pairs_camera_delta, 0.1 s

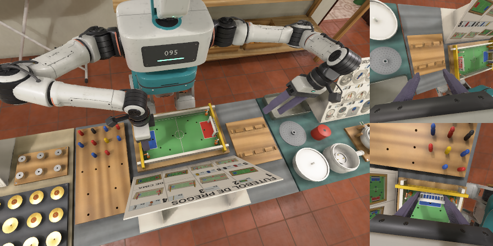R -159 61 760, -9 46 88, -23 -87 43, 76. L 349 -50 744, -40 49 77, -88 1 -47, 76. Base. Camera 747, 8 -46 -89

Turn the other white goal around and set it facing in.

R: position x=+1 y=+1 z=+1 rotation rx=+0.1 ry=+0.2 rz=-0.1 grip=+10 | L: position x=+0 y=+0 z=+0
